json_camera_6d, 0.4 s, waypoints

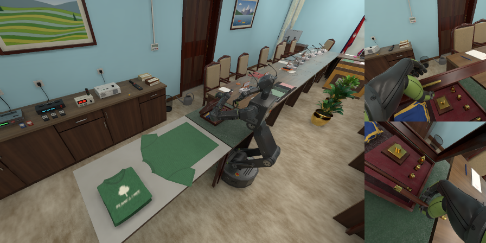R 703 -190 2017, 10 87 49, -64 -32 70, 11, tips 15 31 124, 24 56 126, 6 57 125, -10 43 56, -22 42 51. L 462 -292 1846, 20 32 92, 63 68 -37, 58, tips 16 -11 125, 21 -83 125, 4 -84 125, -12 -84 122, -28 -86 109. Base. Camera 1147, 4 -78 -62
{"right": {"position": [0.703, -0.190, 2.017], "rotation": [-0.765, 0.380, -0.520, -0.636, -0.319, 0.702], "gripper": 0.011, "thumb": [0.015, 0.031, 0.124], "index": [0.024, 0.056, 0.126], "middle": [0.006, 0.057, 0.125], "ring": [-0.010, 0.043, 0.056], "little": [-0.022, 0.042, 0.051]}, "left": {"position": [0.462, -0.292, 1.846], "rotation": [0.746, -0.662, 0.069, 0.634, 0.676, -0.375], "gripper": 0.058, "thumb": [0.016, -0.011, 0.125], "index": [0.021, -0.083, 0.125], "middle": [0.004, -0.084, 0.125], "ring": [-0.012, -0.084, 0.122], "little": [-0.028, -0.086, 0.109]}, "base": [0.000, 0.000, 0.000]}

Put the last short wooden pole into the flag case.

{"right": {"position": [0.649, -0.157, 1.981], "rotation": [-0.764, 0.379, -0.522, -0.637, -0.318, 0.702], "gripper": 0.000, "thumb": [0.018, 0.052, 0.117], "index": [0.021, 0.045, 0.121], "middle": [0.005, 0.047, 0.120], "ring": [-0.010, 0.043, 0.056], "little": [-0.021, 0.042, 0.051]}, "left": {"position": [0.462, -0.293, 1.846], "rotation": [0.746, -0.662, 0.068, 0.634, 0.676, -0.375], "gripper": 0.057, "thumb": [0.016, -0.011, 0.124], "index": [0.021, -0.083, 0.125], "middle": [0.004, -0.084, 0.125], "ring": [-0.012, -0.084, 0.122], "little": [-0.028, -0.086, 0.109]}, "base": [0.000, 0.000, 0.000]}
